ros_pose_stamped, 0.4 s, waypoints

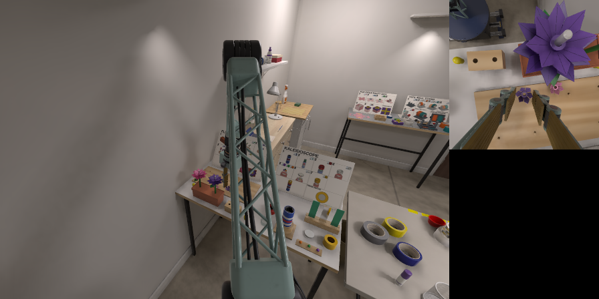R 464 -656 81, 5 3 -100, 96 -26 4, 43. Base. Camera 26 132 884, 44 -74 -51, -86 -51 0
pose: {position: {x: 0.4639, y: -0.6556, z: 0.0815}, orientation: {x: 0.793, y: 0.609, z: 0.030, w: 0.004}}
gripper: {position: 0.0431}
base: {forward: 0.0000, left: 0.0000, turn_left: 0.000}

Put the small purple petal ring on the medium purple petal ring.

pose: {position: {x: 0.4773, y: -0.6346, z: 0.2346}, orientation: {x: 0.730, y: 0.683, z: 0.010, w: -0.001}}
gripper: {position: 0.0310}
base: {forward: -0.0002, left: 0.0000, turn_left: 0.000}
